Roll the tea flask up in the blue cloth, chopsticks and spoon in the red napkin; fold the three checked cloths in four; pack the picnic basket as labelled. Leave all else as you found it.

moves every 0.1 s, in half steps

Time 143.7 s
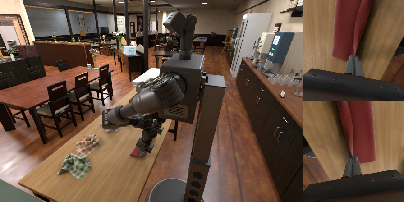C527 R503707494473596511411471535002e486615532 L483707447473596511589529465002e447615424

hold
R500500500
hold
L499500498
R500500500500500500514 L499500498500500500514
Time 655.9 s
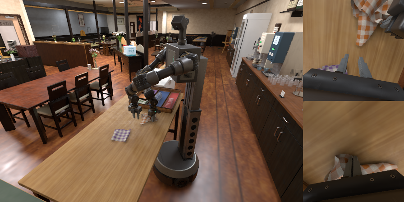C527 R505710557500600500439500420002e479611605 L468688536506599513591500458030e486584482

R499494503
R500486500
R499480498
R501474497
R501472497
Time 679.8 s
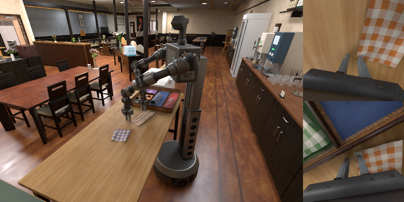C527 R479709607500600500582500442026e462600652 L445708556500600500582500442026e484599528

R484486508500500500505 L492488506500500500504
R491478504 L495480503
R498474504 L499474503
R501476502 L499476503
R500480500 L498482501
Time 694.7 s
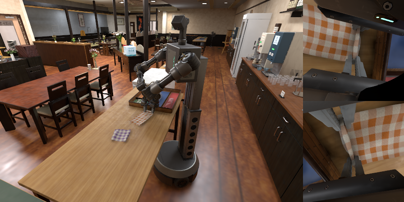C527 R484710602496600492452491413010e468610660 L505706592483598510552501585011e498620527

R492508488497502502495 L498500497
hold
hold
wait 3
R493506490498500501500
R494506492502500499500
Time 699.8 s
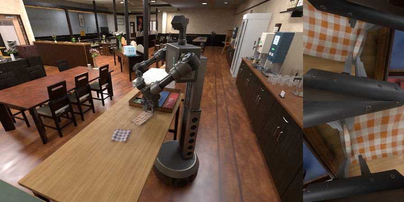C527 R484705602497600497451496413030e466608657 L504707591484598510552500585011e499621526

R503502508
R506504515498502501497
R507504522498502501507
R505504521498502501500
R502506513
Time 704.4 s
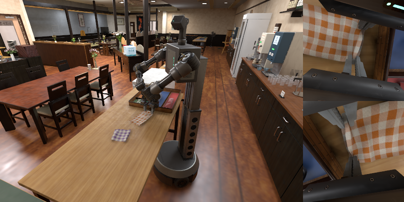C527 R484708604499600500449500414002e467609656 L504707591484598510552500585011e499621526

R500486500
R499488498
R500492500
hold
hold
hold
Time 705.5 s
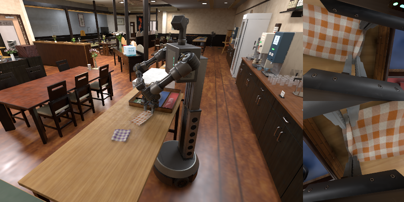C527 R485707605500600500449500414002e467609657 L504707591484598510552500585011e499621526

R504500502498502501518
R504498502497504502500
R504498502497504502520
R505498504
R505498504498502501500
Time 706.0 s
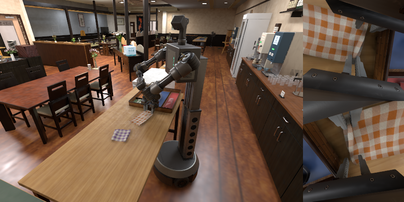C527 R486707606498600498447497415029e468609659 L504707591484598510552500585011e499621526

hold
hold
hold
R500504500
R500510500
R500514500
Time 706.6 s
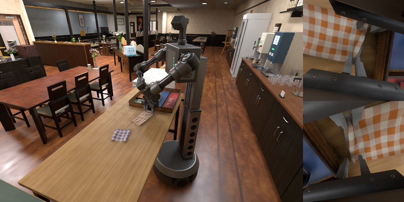C527 R486707606498600498447497416029e468610660 L504707591484598510552500585011e499621526

R502512499
R502512499
R502512499500500500497e499502496
R499508498
R499508498500500500495
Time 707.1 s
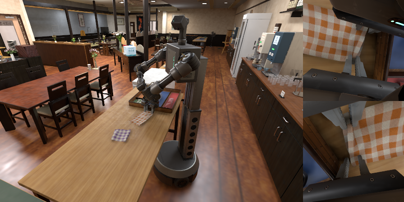C527 R486710605497600497447496416026e468611659 L504707591484598510552500585011e499621526

R499508498
R500508500500500500497
hold
R500508500500500500497
hold
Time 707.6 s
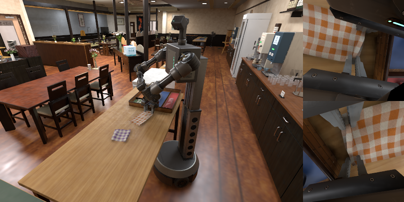C527 R486710605497600496447495416019e468611659 L504707591484598510552500585011e499621526

R498508501499500498497
R497508499
hold
hold
hold
hold
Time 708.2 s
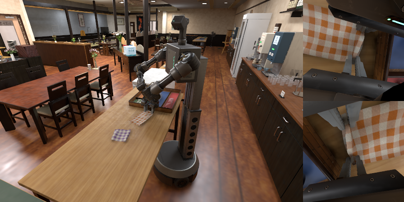C527 R486710604497600495447495415017e468611659 L504707591484598510552500585011e499621526

R497508499500502500496
R496508498500502500493
hold
R497508499500500500497
hold
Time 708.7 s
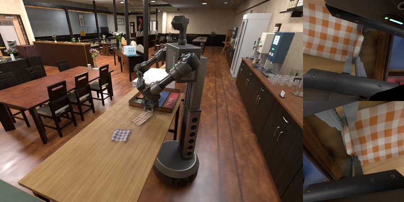C527 R485710604497600495446494416007e468611659 L504707591484598510552500585011e499621526

R497508499
hold
R496508498500500500497
hold
hold
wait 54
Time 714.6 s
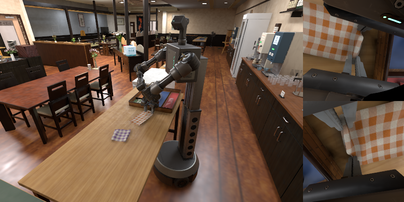C527 R485710604497600495446494416002e468611659 L504707591484598510552500585011e499621526

R496506501504500499500
R497504502506500498500
R497500502507500496500
R498496501505500497500
R499492498503500498500
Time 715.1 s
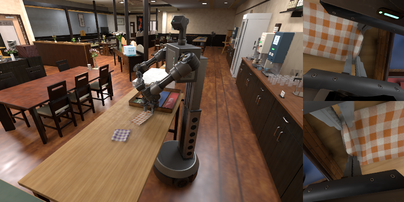C527 R485709604499600499447499415002e467610656 L504707591484598510552500585011e499621526

R501490497
R501488497502500499500
R501486497
R501484497
R499488498
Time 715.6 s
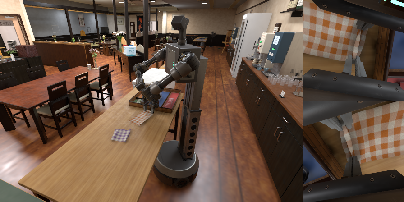C527 R485706603500600500447500415002e466608655 L504707591484598510552500585011e498621526

R500492500
R500496500
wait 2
R500500500
hold
R500498500 L500498500
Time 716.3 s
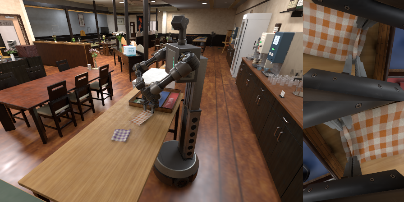C527 R484705603500600500447500415002e466608655 L504707591484598510552500585011e498621526

R499496498 L501492497
R498490497 L499484496
R497486495499502498500 L497476495
R494484492 L493472493500502500500e485482496
R492484491 L493472493e484480494
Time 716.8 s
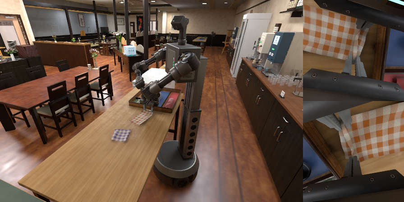C527 R484702602501600499446500416002e465606655 L504702590484598510553500585011e497619525

R492480488499500498500 L492474491e486482493
R491476487 L490476490
R491476487 L491476487
R491476487 L492476484e482480488
R492476484 L489476483500502500500e474466491
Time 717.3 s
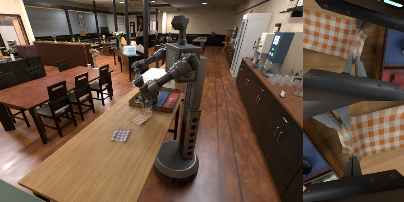C527 R481696598501600499446500416002e463603653 L501695586484598510553500585011e493614523

R490476482500502500500 L489476483e474464491
R488478482 L488478482e481472486
R487482480 L487480477e482474481
R485482478 L486482476e477464484
R484482477 L486480476e477462484
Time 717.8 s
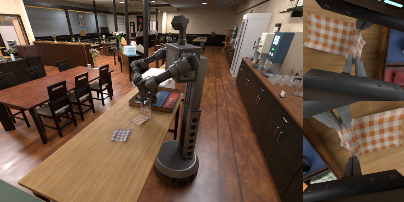C527 R478691593501600499445500416002e461599648 L498689581483598510554500584011e487606520

R487484480 L487482480e484472484
R489488483 L490486485500502500500e492484484
R493492490 L494492492e495492489
hold
R500498500
L500500500
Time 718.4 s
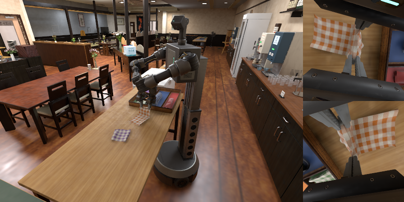C527 R476688590501600499445500416002e460597645 L496687578484598510554500584011e485602517

R500500500
hold
hold
R497498495 L497498495
R493498490 L492496488
R489494481e492480474 L488494479
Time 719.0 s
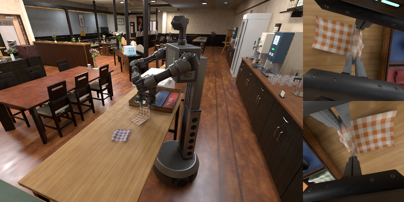C527 R475688589501600499445500416002e460597644 L495686577484598510554500584011e485601515

R485492474500502500500e488468465 L486496476
R483490471 L484496472
R481492472 L484494472
R482494474 L484494472500502500500
R480496475 L483498475
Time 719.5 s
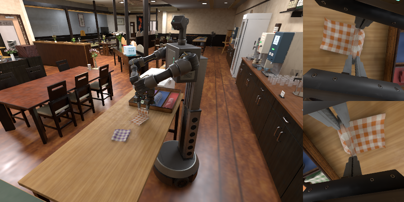C527 R471686583501600499444500417002e458592637 L491685570484598511555500584011e484599507

R482500474 L484502472
R481502472 L483502471
R483502471 L483502471
R483502471501502502500 L482504474500502500500
R482504474 L483506475
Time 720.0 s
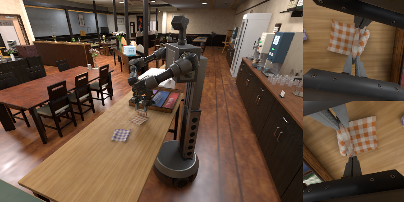C527 R466687574501600499444500417002e459591630 L486686562484598511556500583011e485598499

R483506475 L483506475
R481510476 L484510477
R481514476 L483514475
R484516477 L483516475
R487516477500502500500 L485516474500502500500e505496475
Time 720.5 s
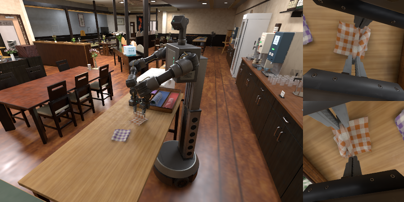C527 R461690568501600499444500417002e461592623 L482689556484598511556500583011e487598492

R485516478 L487518477
R485520478 L484520477
R485526478 L484524477
R485530478 L485528478
R487532480 L488532482500502500500
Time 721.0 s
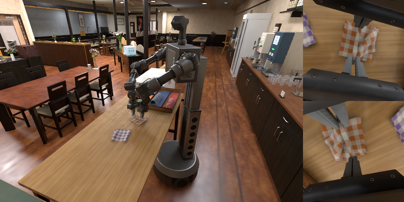C527 R458696563501600499443500418002e465595616 L478696550484598511557500582011e490599487

R490534485 L490532485
R492534488500502500500 L492534488
R494534492 L494534492
R497530495 L497528492
R495522496 L499522496501502502500
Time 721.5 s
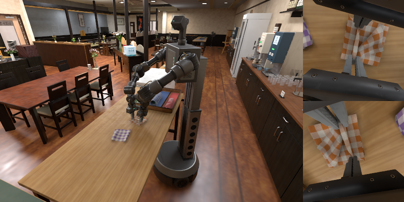C527 R456705560501600500442500418002e470601609 L477704547484598511558500582011e493604486

L501512497
L502504499500500500500
hold
hold
hold
R499500498 L499500498
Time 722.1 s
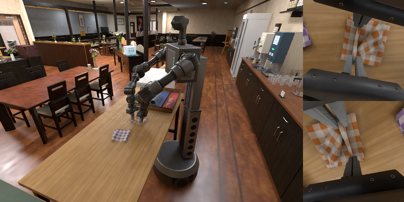C527 R456706560501600499442500418002e471601608 L477705547484598511558500581011e493605485

R498502497 L496502498
R497502495 L495504496
R496500493498500501506 L496504493500500500504
R494500492 L496504493498500501500
R496502493497500502508 L497504495497500502514
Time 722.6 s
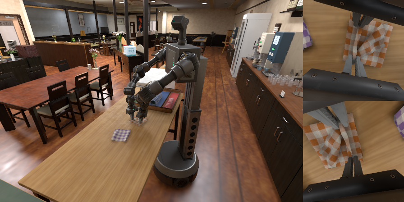C527 R455706559501600499442499418006e472602607 L476706546484598511558500582011e494605485

R498504494493500504500 L495502496493500504500
R498504497492500506506 L497500495492500506494
R497502495490500507500 L495498496490500507500
R495500496490500507500 L497500495490500507500e492496517
R494500492490500507500 L494500492490500507500
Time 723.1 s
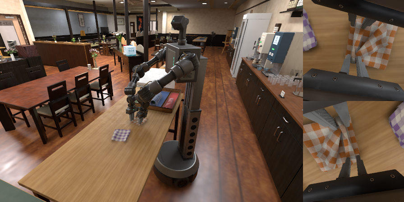C527 R454707557497600493442492419018e470602612 L475706545480598505558508581019e492605488

R491502487492500506504 L491500487493500507503
R489502481493500504500 L487500480495500506500
R487500477493500504500 L484500477493500504506
R487496480496500505500 L487496480
R488490486497500502505 L490490485497500502503
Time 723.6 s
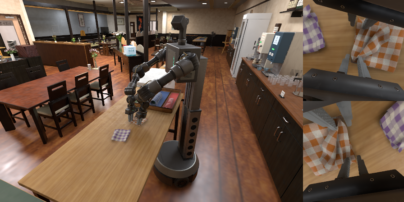C527 R451707553492599486443484419022e470603612 L472706540475597498557516580025e492604488

R493482493 L495480489
R494474499498500501503 L499476496
R499470506500500500500 L507472503502500499500
R500468514503500498503 L513468505503500498505
R504466524507500496500 L522464511505500497500e491480494
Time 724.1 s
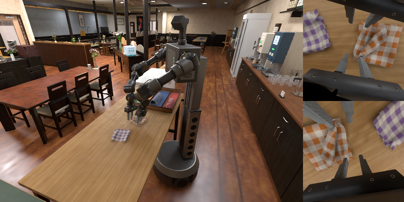C527 R450700553492599486443484420033e467599614 L472699539475597499557516580033e491601485

R506464530507500496500 L528462517505500494500
R507468529507500496500 L526468516505500494500
R503476522505500497500 L519476514
R502486511 L512488507502500499500
hold
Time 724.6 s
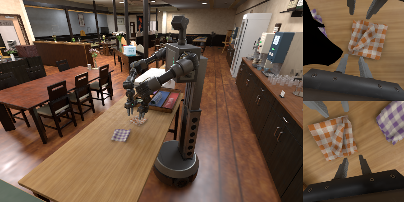C527 R451693559495599490443489419033e463595618 L478692543478598502558511581033e489597485

hold
hold
hold
R516508516501502497493 L509508520502500499494
R531514532501504494487 L518514541503500498487
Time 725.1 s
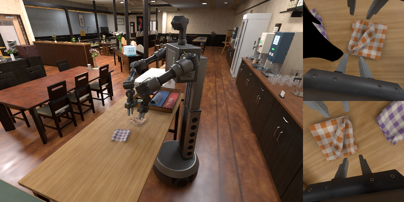C527 R452694560495599491442490419033e463595619 L478693544478598503558510581033e489598486

R541518542500504493500 L523518552505500497500
R542516544500502493493 L522518553505500497481
R541516542502502492500 L520518551
R541516540502504492495 L521518549503500498495e499518542
R543518541502504492500 L524518549505500497500
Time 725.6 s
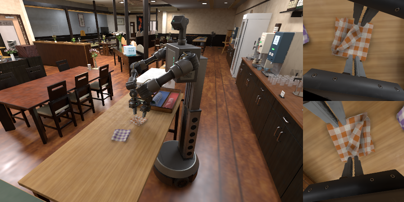C527 R462698571502600491439494421007e462599630 L483698557481598506558506581007e489604496

R539518539501502494500 L521518546
R525520526 L516518530502500499500
R511518509 L506516513
R500516500 L500516500
R499514496 L499516496
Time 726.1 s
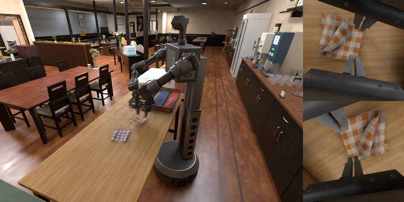C527 R467702576504600492438496421007e464603635 L486702564482598508558504581007e491608501

R499516498 L501516497
R498516501 L501516502
R499516503 L499516503
R500514500 L501516502
R502514499 L500516500
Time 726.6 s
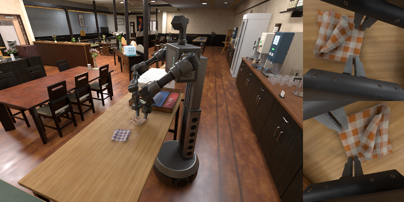C527 R467706576504600492438496421007e465605634 L486706564482598508558504581007e492611501

R502514499 L502516499
R500510500
L501504502
hold
hold
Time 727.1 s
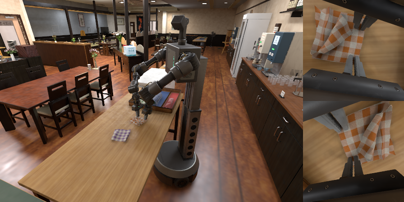C527 R467709576504600492438496421007e466606633 L486709564482598508558504581007e493612501

hold
R498500497500502500510 L497500495500500500509
R496500493500502500520 L494500492500500500519
R493500490 L493500490
R492500488500500500529 L493500490500500500528
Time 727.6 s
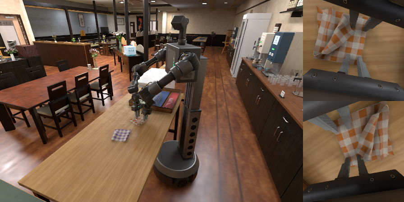C527 R466709575504600492438496422022e466606632 L486709562482598508558504581023e493612500

R492500491 L493500490
R492500491500500500510 L492500491500500500510
R492500491 L492500491e496492493
R493498490500498500510 L493500493500500500509e496492493
R493498490 L493500490e497494492
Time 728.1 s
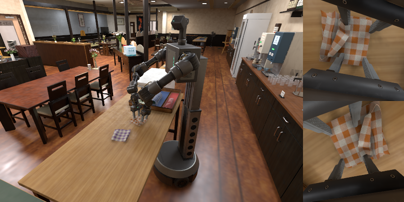C527 R464708572504600492438496422056e466606629 L484708560482598508558504581055e492610498

R492498491500500500509 L493500490500500500510e499496491
R492500491 L493500490e499496491
R493498493500500500510 L493500490500500500510
R494498492 L493502490
R493500490500500500509 L493502490500500500509
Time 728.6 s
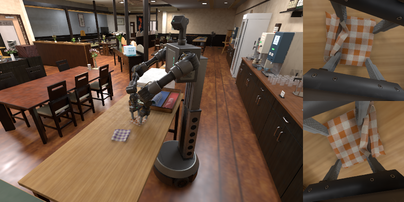C527 R462708570504600492438496422082e466606627 L482708557482598508558503581082e492609496

R493500490 L493500490
R492500491500500500510 L494500492500500500510
R492498491 L493500490
R492498491500500500510 L493500490500500500510
R494500492 L493500490
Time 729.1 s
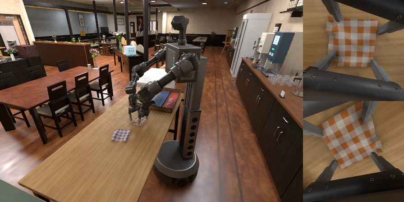C527 R461708568504600492438496422104e467605624 L480708555483598509558503581104e492608494

R494500492 L494500492
R497500495 L496500493
hold
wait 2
R500500500500498500500
R499498498500496500500
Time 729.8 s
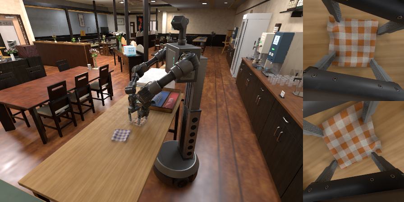C527 R460708567504600492438497421104e467605622 L479708554483598509558503581104e492608493

R498498497500494500500
R498496497500492500500
R500496493500492500500
R499496488500494500500
R500500486
